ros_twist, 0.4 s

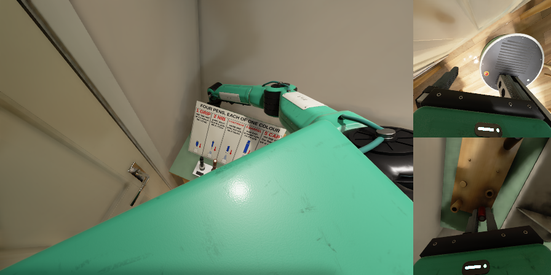R 663 -350 833, 0 0 -100, -93 36 0, 17. L 130 289 706, 0 0 -100, 0 -100 0, 110. Base. Head -26 60. Camera 113 -29 1675, 45 -22 -87, -43 -90 0

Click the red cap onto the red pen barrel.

right_twist: {linear: {x: 0.001, y: 0.000, z: 0.033}, angular: {x: 0.00, y: 0.00, z: 0.00}}
right_gripper: {position: 0.000}
left_twist: {linear: {x: 0.000, y: 0.000, z: 0.000}, angular: {x: 0.00, y: 0.00, z: 0.00}}
left_gripper: {position: 0.110}
cmd_vel: {linear: {x: 0.000, y: 0.000}, angular: {z: 0.000}}
head: {pan: 0.00, tilt: 0.00}
